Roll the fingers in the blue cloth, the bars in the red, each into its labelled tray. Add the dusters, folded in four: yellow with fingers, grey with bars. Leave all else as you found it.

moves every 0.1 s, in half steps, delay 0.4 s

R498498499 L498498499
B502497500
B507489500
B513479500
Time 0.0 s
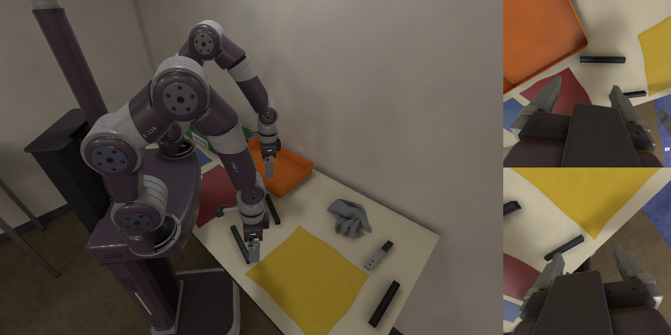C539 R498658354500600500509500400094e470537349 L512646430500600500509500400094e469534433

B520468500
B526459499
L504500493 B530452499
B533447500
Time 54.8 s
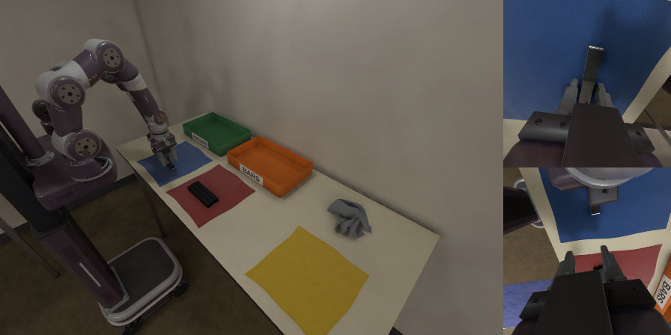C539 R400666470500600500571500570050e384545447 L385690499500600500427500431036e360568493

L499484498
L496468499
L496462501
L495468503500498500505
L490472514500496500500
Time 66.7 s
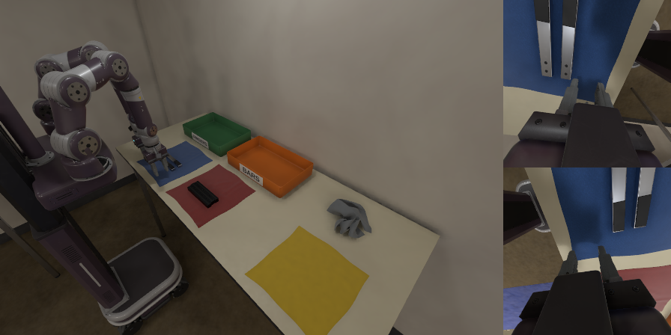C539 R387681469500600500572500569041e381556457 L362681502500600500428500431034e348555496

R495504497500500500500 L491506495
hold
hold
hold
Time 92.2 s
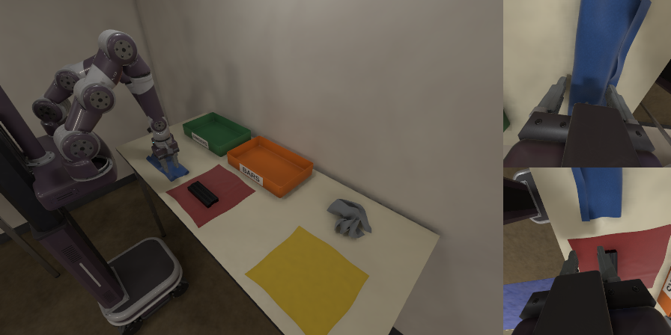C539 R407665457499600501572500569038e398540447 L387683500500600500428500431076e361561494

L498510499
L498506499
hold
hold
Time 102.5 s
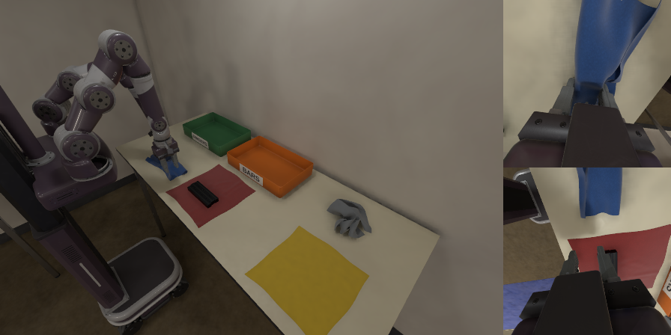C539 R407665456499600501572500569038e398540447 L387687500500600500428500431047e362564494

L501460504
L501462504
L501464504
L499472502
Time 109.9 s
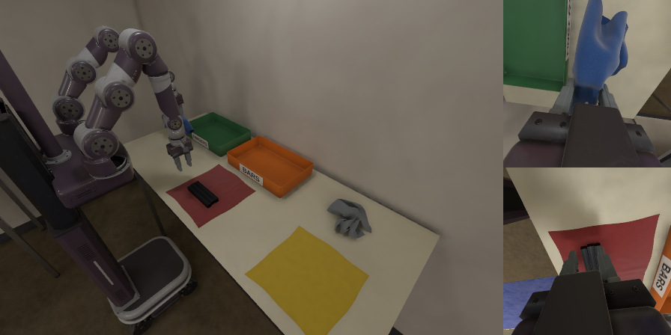C539 R421666459499600501572500569038e412539449 L394651548500600500428500431047e354545516

B505497500
B506496500
B506495501
B507494501
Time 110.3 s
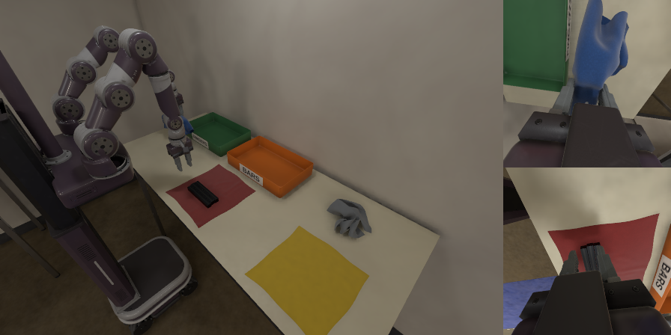C539 R422665459499600501572500569038e413539449 L394651548500600500428500431047e354545516

B508494500
B509494500
B509494500
B508493500
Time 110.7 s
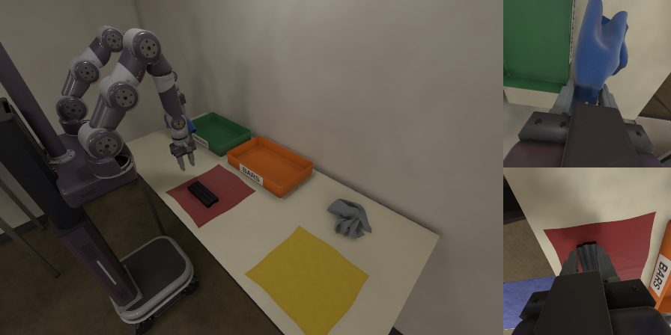C539 R425666459499600501572500570038e415540449 L397651549500600500428500431047e357545517

B508493500
B508494500
B507495500
B507495500
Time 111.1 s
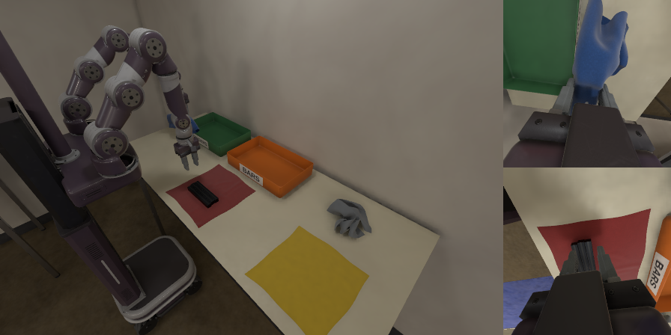C539 R429666460499600501572500570038e420540450 L402651549500600500428500431047e361545517

B506496501
B505497500
B503498500
B502498500
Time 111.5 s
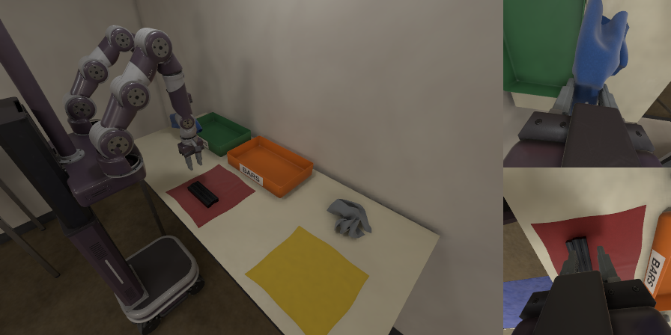C539 R433665460499600501572500570038e425539450 L406651550500600500428500431047e366545518

hold
hold
B502499500
B503498500
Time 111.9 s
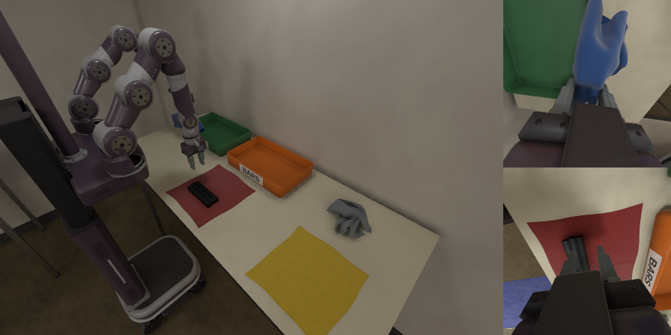C539 R435665461499600501572500570038e426539451 L408651550500600500428500431047e368545518

B504497500
B505496500
B507495500
B508494500
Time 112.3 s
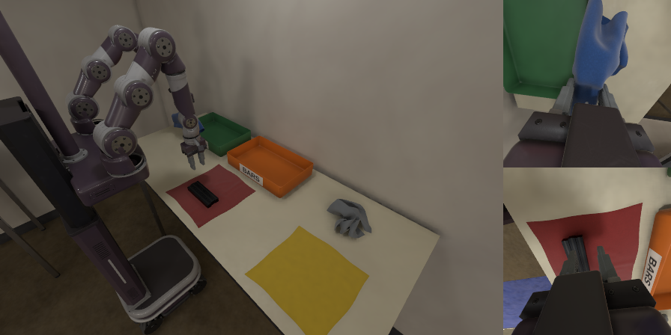C539 R436665461499600501572500570038e427539451 L408650550500600500428500431047e368545518

B508494500
B508494501
B509494501
B509493500
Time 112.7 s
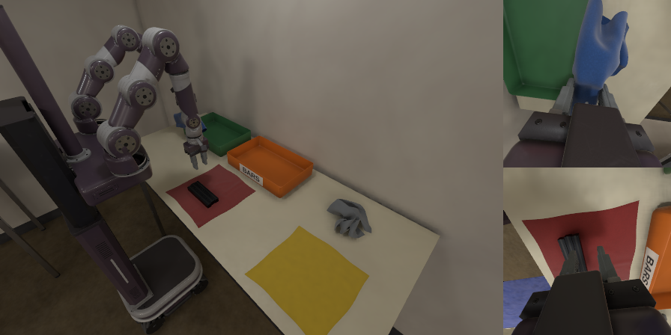C539 R439665461499600501572500570038e430540451 L411651550500600500428500431047e371545518

B508494500
B508494500
B508494500
B507495500
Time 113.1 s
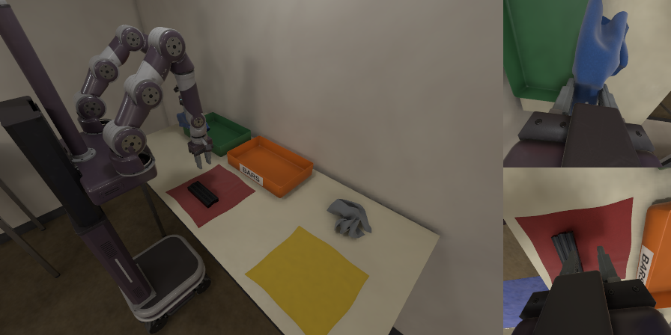C539 R443665462499600501572500570038e434539452 L415651551500600500428500431047e375545519

B506496500
B504497500
B503497500
B502498500
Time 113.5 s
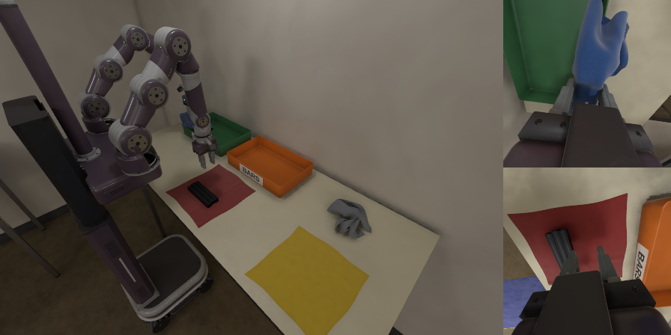C539 R447665462499600501572500570038e438539452 L420651552500600500428500431047e380545520

hold
B501499500
B503498500
B505497500
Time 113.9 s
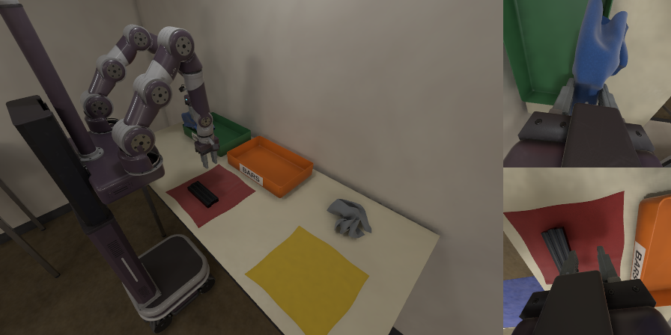C539 R450665463499600501572500570038e440539453 L422651552500600500428500431047e382545520

R501500498 B506496500
B507495501
L499496498 B508494501
B508494500
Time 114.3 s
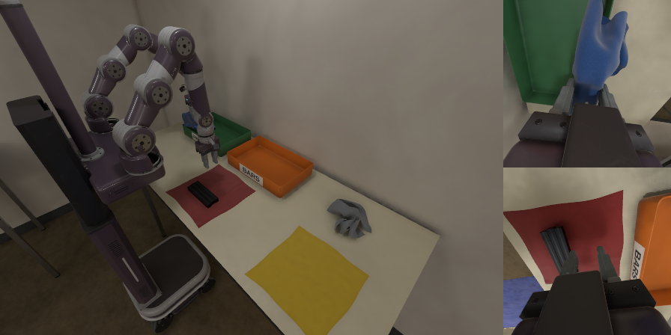C539 R451665463499600501572500570038e442540453 L423650552500600500428500431047e384545520

B507495500
B505496500
B504497500
hold
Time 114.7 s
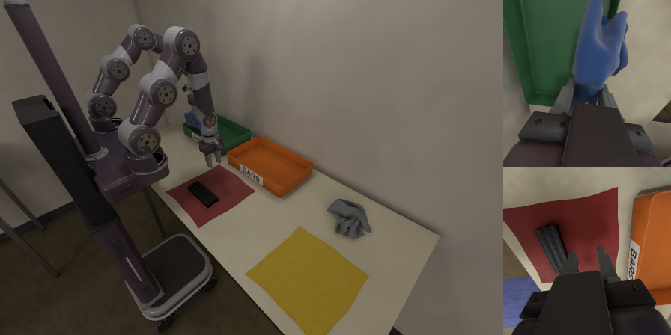C539 R455665464499600501572500570038e446540454 L427651553500600500428500431047e387545521

hold
hold
hold
hold
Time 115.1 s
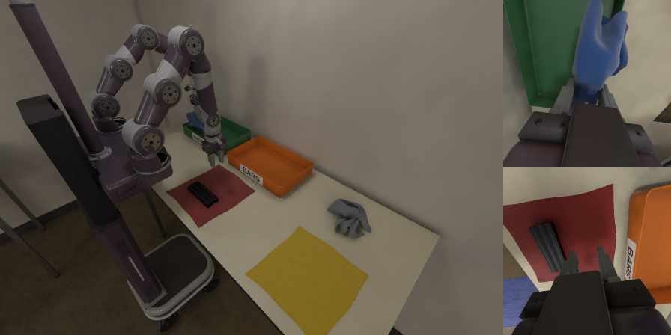C539 R457665464499600501572500570038e448539454 L429650553500600500428500431047e389545521

L513498512
L526498526502500499500
L533500532503500497500
L531502531503500495500
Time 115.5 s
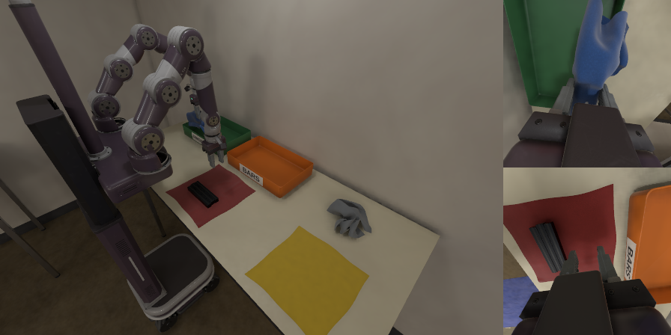C539 R457665464499600501572500570038e448539454 L429650553500600500428500431047e389545521

L528502528
L526500528503500497500
L526502526
L526504526505500497500
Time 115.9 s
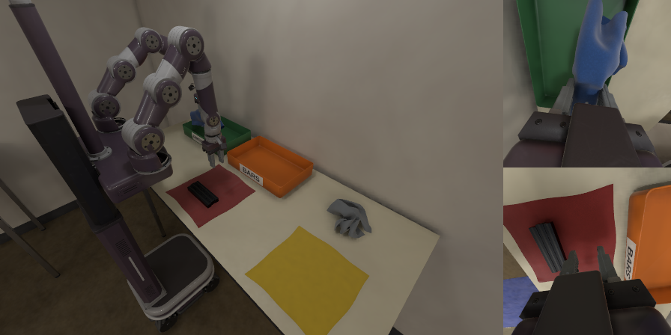C539 R457666464499600501572500570038e448539454 L435651559502600501428502431047e392550524

L524508525505500497500
L523512523503502495500
L523518521503500495500
L525520521503500495500
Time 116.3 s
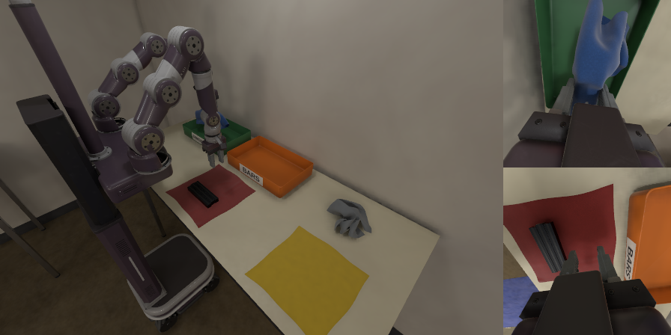C539 R457665464499600501572500570038e448539454 L440652564503600502428504431047e394554526

L523524521505500497500
L520528518505500497500
L517528515503500495500
L513528512503500495500
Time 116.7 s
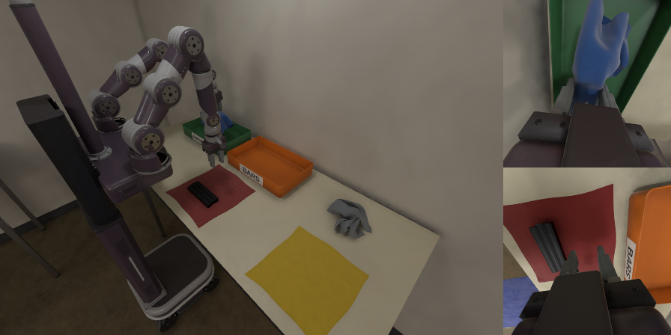C539 R457665464499600501572500570038e448539454 L446656569506600505428507431047e397560529

L506530508
L503530505
L501526504
L501520502
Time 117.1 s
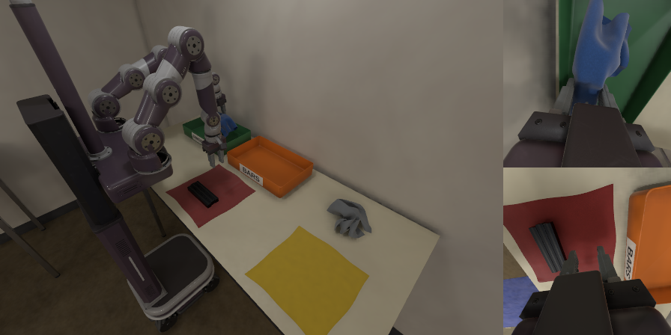C539 R457665464499600501572500570038e448539454 L450663574508599508428511431047e400568531

L500510500
hold
hold
hold
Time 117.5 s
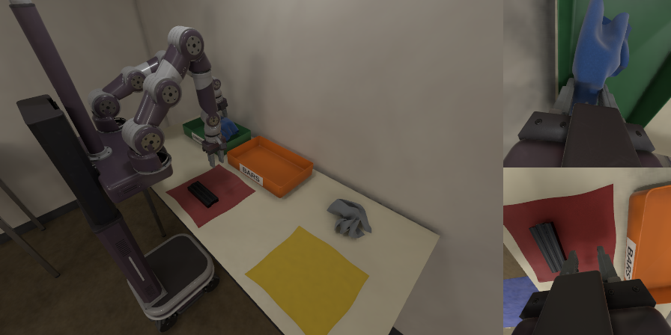C539 R457665464499600501572500570038e448539454 L451669575509599508428512431047e402573533

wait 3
L499496498
hold
hold
L499496498
hold
L498496499502500499500
L500496500509500490500
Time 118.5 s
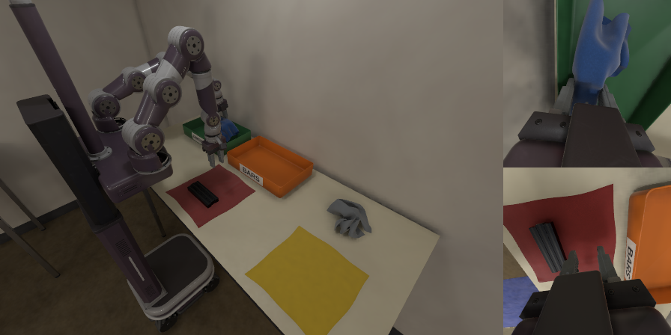C539 R457665464499600501572500570038e448539454 L451670575509599508428512431047e402574533

L501496502517500482500
L502496501522500479500
L502496501522500479500
L501496502523500477500
L501494504521500477500
L501492502518500480500
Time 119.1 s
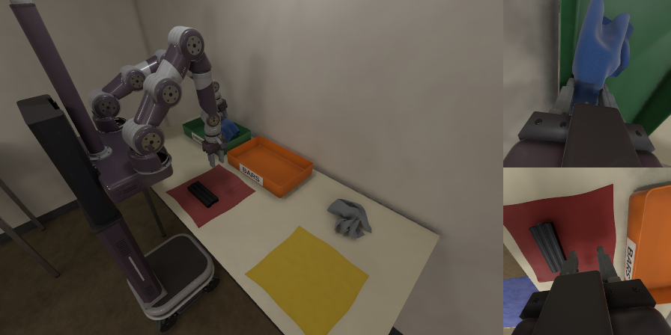C539 R457665464499600501572500570038e448539454 L452670575517597517430524433047e400569531

L502494499515500483500
L501496496514500485500
L499496496516500486500e450556454
L496500493517500484504
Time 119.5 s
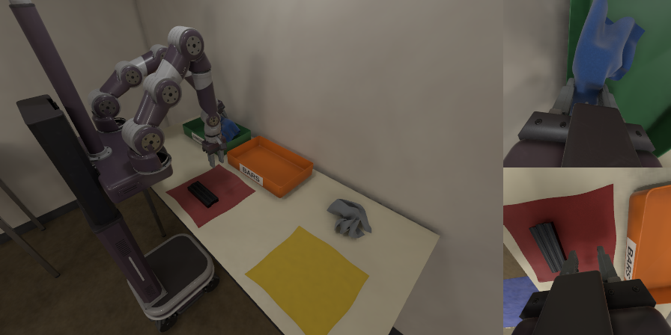C539 R457665464499600501572500570038e448539454 L453670576531590530435543438047e399565529

L495504495514500485500
L491512494
L493518496
L493526496
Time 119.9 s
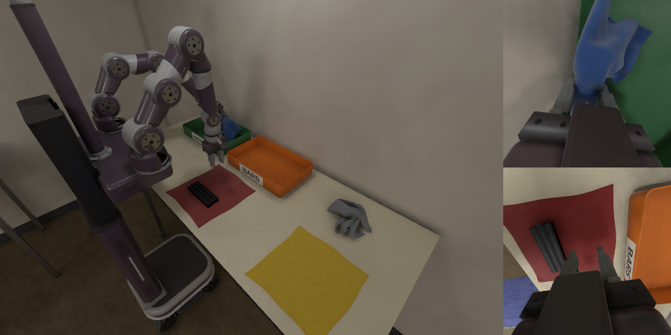C539 R457665464499600501572500570038e448539454 L454669577543581540441559444046e389576520

L493532494500500500495
L491528494
L490522491499500502495
L488516491494500507500
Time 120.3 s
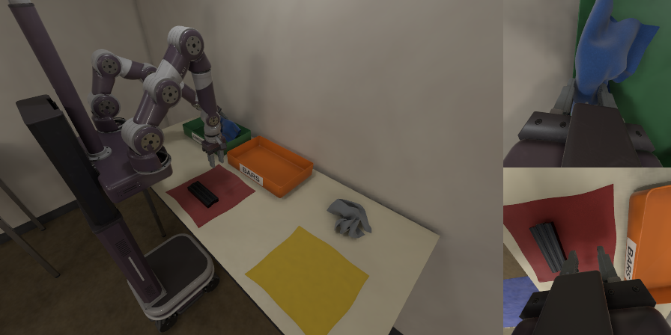C539 R457665464499600501572500570038e448539454 L453672576547577544445564447040e385583517

L485512486491500510500
L482510483489500511500
L479510478489500511500
L479508480491500512500
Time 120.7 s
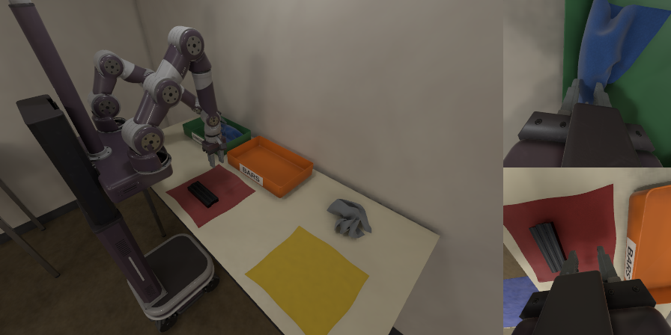C539 R457665464499600501572500570038e448539454 L452677575546577544444564447030e384587516

L477508477491500512500
L477508477489500511500
L480508480489500511500
L480508482489500511500
